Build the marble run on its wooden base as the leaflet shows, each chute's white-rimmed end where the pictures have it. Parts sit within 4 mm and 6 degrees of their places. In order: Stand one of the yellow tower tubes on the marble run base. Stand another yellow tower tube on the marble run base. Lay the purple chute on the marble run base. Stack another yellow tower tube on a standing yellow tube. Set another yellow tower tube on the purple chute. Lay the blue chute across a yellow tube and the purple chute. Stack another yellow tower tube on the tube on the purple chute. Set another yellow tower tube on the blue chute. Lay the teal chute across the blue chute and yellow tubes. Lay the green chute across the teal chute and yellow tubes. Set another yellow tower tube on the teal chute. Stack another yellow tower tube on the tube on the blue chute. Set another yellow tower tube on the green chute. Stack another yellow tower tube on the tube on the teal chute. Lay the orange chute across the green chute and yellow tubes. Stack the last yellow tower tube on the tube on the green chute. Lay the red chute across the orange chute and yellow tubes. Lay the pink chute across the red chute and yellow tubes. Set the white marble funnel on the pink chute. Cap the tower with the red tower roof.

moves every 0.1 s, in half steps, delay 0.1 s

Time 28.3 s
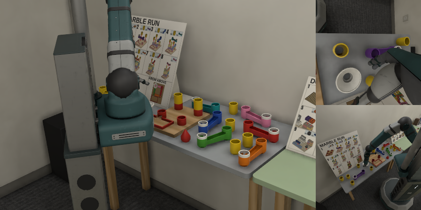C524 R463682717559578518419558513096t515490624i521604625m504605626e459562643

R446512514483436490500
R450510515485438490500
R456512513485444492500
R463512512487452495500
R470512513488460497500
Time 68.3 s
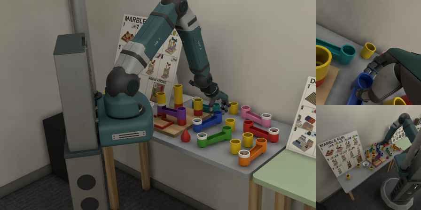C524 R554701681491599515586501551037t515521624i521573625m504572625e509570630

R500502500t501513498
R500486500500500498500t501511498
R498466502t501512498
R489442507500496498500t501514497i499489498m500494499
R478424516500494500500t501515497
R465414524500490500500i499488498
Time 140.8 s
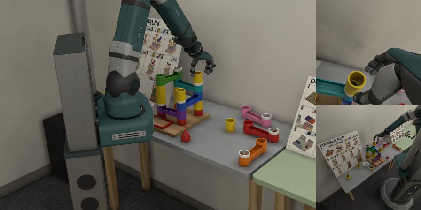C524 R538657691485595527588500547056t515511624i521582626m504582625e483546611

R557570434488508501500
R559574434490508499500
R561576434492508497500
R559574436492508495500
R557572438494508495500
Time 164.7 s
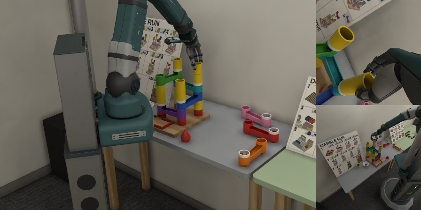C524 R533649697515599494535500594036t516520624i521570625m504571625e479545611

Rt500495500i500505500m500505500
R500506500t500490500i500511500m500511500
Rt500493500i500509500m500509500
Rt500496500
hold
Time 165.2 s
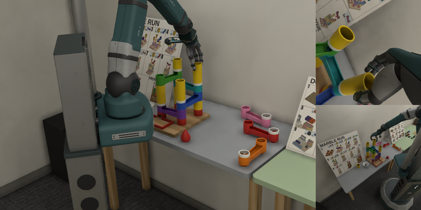C524 R533649697515599494535500594054t515512624i521580625m504581626e479546611

R502494500500502502500
R506480499500504502500
R519476496499510506500
R533484491497516510500
R548502485494524515500
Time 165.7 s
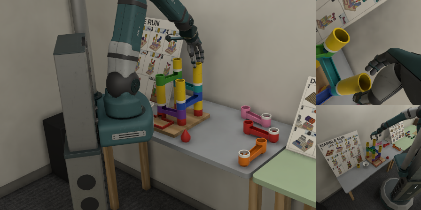C524 R534645696513599493539501592057t515511624i521582625m504583626e479545610

R561522472494534521500
R568538451495544524500
R568544425495552526500
R564546406495556526500t500489500i500511500m500511500
R561548398495558526500t500479500i500519501m500522500
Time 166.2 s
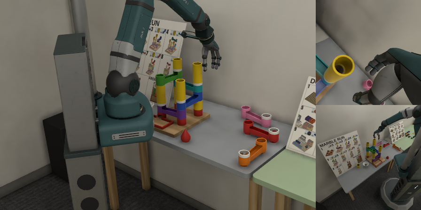C524 R549650686490599488566516574057t515511624i521582625m504583626e487548613

R560552394495560526500
R557552395495560524500
R557552395496560522500i500504499
R562552394498560522500
R564554392498560520500t500499500
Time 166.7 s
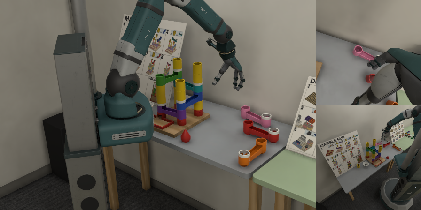C524 R563662661463593498589536529096t515490624i521600626m504604626e498552610

R558556391498562520500
R552554393498562518500
R549550395498562516500
R547546400498558516500
R540544408499552514500
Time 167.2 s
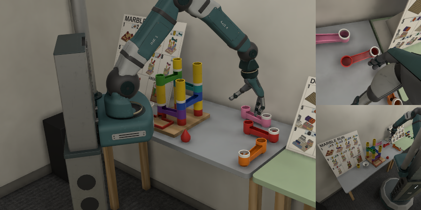C524 R576674637452586519584551482096t515489623i521604625m504604626e513559603

R532538423499544510500
R527532436499536508500
R521526450499528506500
R516522463499520506500
R510516477500512504500
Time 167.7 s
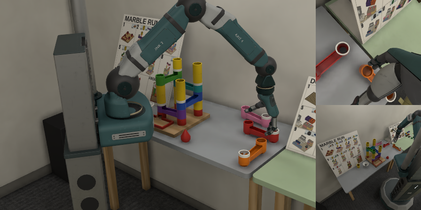C524 R586683616455580539562559449096t515489623i521604625m504605626e523567596

R505508490500506500500
hold
hold
hold
R498522500
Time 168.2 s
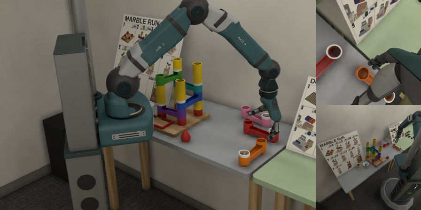C524 R587685613457580542558560445096t515489623i521604625m504605626e524568595

R496542498
R498554498
R500554498
R498550498
R498542500
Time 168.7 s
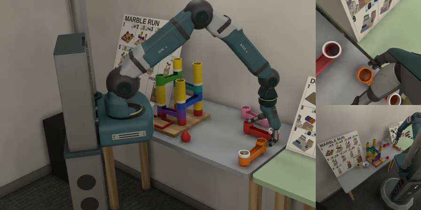C524 R587694613456580541558560445096t515489623i521604625m504605626e528573595

R500530500
R498520500
R491510505500496500500
R484504514500492500500
R478502520500482500500
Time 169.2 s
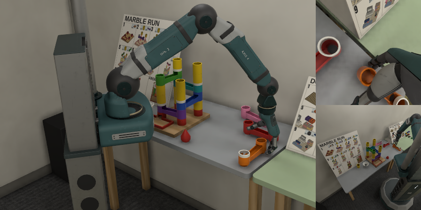C524 R586701613456580541558560446096t515489623i521604625m504605626e531576596

R472502521500470500500
R468502519500464500500
R466502518500464500500
R470502517500468500500
R475504511500474500500
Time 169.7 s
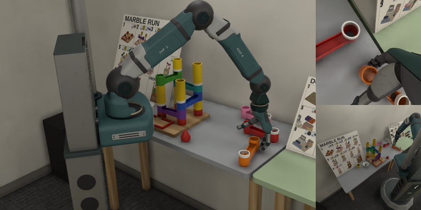C524 R578700618447580528570560462096t515489623i521604625m504605626e528573599

R481504508500480500500
R487504505500486500500
hold
R500506498
hold
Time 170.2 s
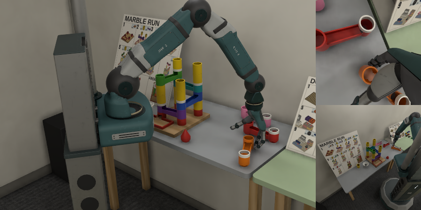C524 R573700620443580519576560475096t515489623i521604625m504605626e527572601

hold
hold
R502486498
R502472498
R501476494501502492500
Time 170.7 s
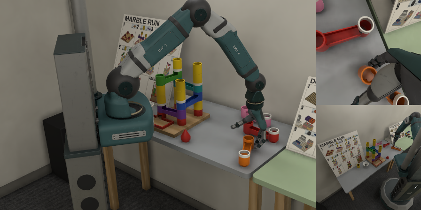C524 R574698619443580519576560474096t515489623i521604625m504605626e526571600

R501494486504504482500t500506501i500495501m500495500
R503508476505506470500t500513501i500489501m500489500
R501514468508508461500t500513501i500490500m500489500
R498512462509510453500i500494499m500489500
R494504459507510450500i500494499m500488500
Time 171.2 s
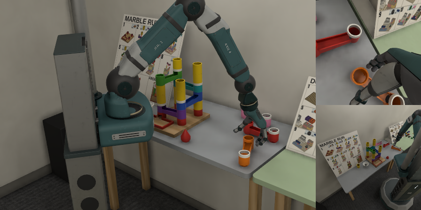C524 R575697614465590526587541473077t515502627i521592626m504594625e521565597

R488496461507508454500t500502498i500490500m500488500
R483488466504508458500t500507499i500489500m500490500
R483484472504508464500t500510500i500496500
R484482476503506472500t500504500i500496500
R488484483502504480500t500504500
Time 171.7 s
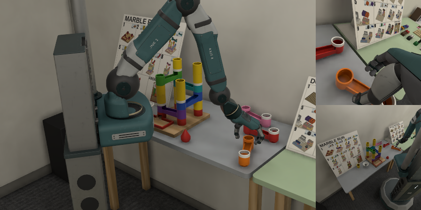C524 R573694605503594533594508467055t516511625i521582626m504580626e517560592

R491490489501502486500t500499500i500500499
R495496493501502492500t500504499i500498499m500498499
R498502498t500503500i500499500m501500500
Rt500504500i500496500m500499500
Rt499501500i500500501m500501500
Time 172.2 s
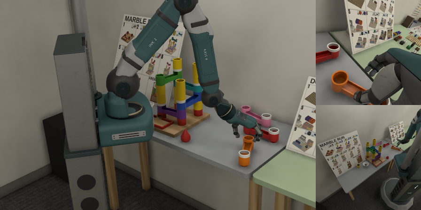C524 R572691603512593534594500466050t516514624i521579625m504579625e515559590

R500506500
R500520500i500501500
R502536500t500499500
R504552500
R502560500
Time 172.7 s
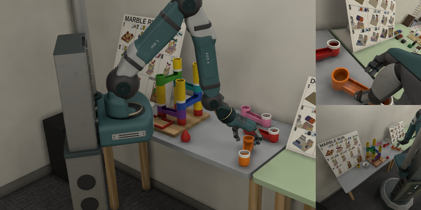C524 R572696603512593533594500466050t515515624i521579625m504579625e518561590

R500556500
R500548500t500505500i500495500m500495500
R500532500
R500520500t500510500i500490500m500490500
R500510500t500511500i500489500m500488500
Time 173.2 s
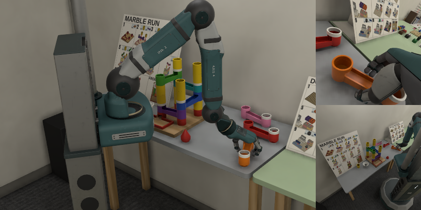C524 R572707603512593534594500466044t515517624i521575625m504576625e528572591

R498508500t500501500i500499500m501500500
Rt501506499i500496499m500498500
R500506500t501512497i500493498m500497499
R500506500t501518495i499487497m500493498
Rt501515496
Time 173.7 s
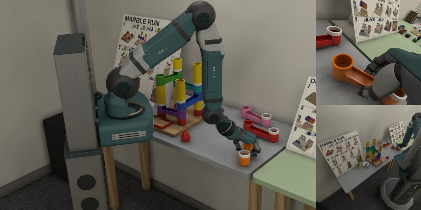C524 R572708603512593534594500466026t515527624i521567625m504568625e529573592

Rt501515496m500495498
hold
R500502500
R498486504496496502500m500495499
R497466510492490503500
R490454521485478506500
R482454532479464512500
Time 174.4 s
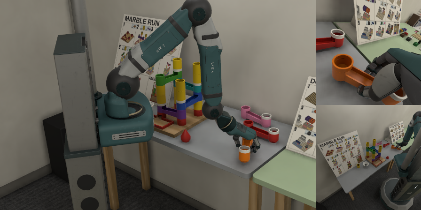C524 R572703605509595531596500471025t515527624i521567625m504568625e526569592

R473456541472454513500
R469458547468446515500
R466462551468440517500
R466464553468438517500
R462464552470436515500
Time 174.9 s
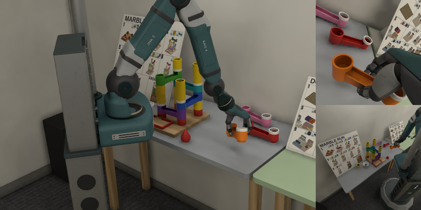C524 R563691614489599503598511516025t515527624i521567625m504568625e511556596

R460462552472436513500
R462458552474436513500
R464458553474436513500
R464458553476434514500
R462456552478434514500
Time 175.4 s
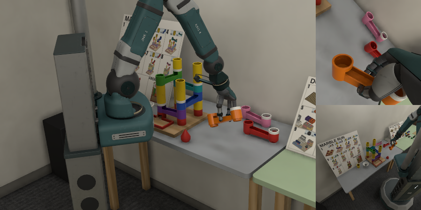C524 R553680625486594470571531563025t515527624i521567625m504568625e498549600

R462458550478434514500
R463460546480434514500
R465458545480434514500
R465458545480434514500
R465458543482434516500
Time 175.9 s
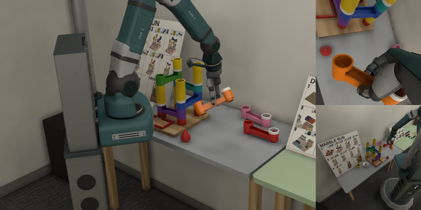C524 R544667636502585448519551584025t515527624i521567625m504568625e489546603

R465456543482434516500
R466458541484434516500
R464460538484434518500
R464462540484434520500
R463464542486434521500
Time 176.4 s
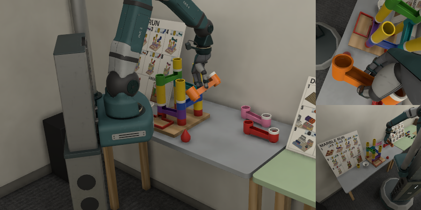C524 R536655645522579443467561572025t515527624i521567625m504568625e485546607

R463466542488434521500
R462468540488434523500
R463476542487434525500
R465482547487436525500
R463486548489436525500
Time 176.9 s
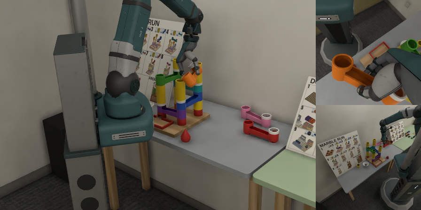C524 R526646657539579453423556530025t515527624i521567625m504568625e483547614

R461490548489436527500
R461492548487438529500
R462492550487440531500
R460494550486440533500
R458498550488444533500
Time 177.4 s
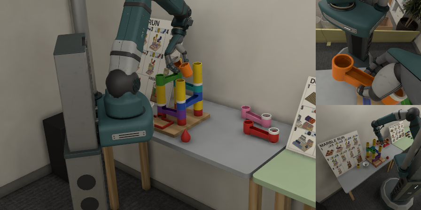C524 R514641672541586470410531468025t515527624i521567625m504568625e482553626

R461504546489450531500
R466510541489456529500
R471522531491466525500
R475532524492474519500
R482534514495484512500
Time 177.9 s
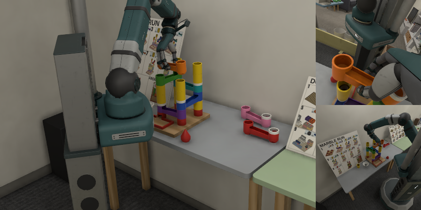C524 R504644683529592475427504432025t515527624i521567625m504568625e481562639

R491532507497492506500
R498520502
hold
R500504498502500500500
R500504498
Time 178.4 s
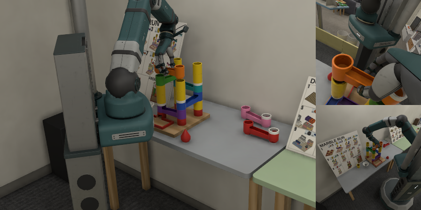C524 R502648685526593475431500428025t515527624i521567625m504568625e481566643

hold
hold
R502510498
R502514496498502500500
R502518496
R500520498
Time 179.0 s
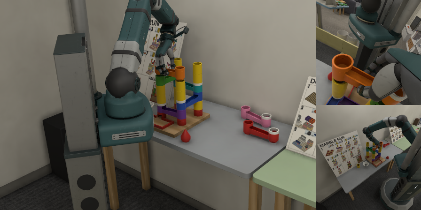C524 R503650684526593474430500428025t515527624i521567625m504568625e481566644

R500518500
R500516500t500511498i500492498m500497499
R500514500t500504499i500497499m500499499
Rt500499500i500501500m500501500
Rt500497500i500503500m500503500
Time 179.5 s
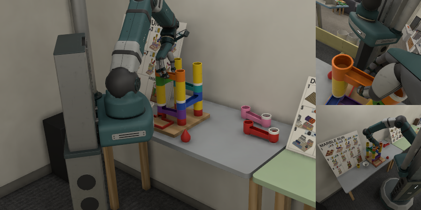C524 R503653684526593474430499428027t515526624i521567625m504568625e481567645

Rt500495500i500505500m500505500
Rt500488500i500512500m500511500
Rt500490500i500510500m500509500
Rt500494500
hold
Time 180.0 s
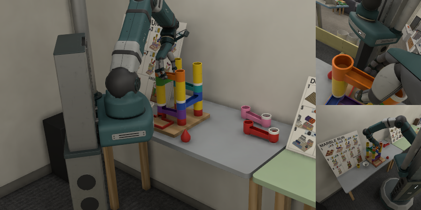C524 R503653684526593474430500428049t515515624i521578625m504578625e481567645

R498492500
R494474501502502496500
R477460506505504488500
R453452511508508479500
R436458517513514471500
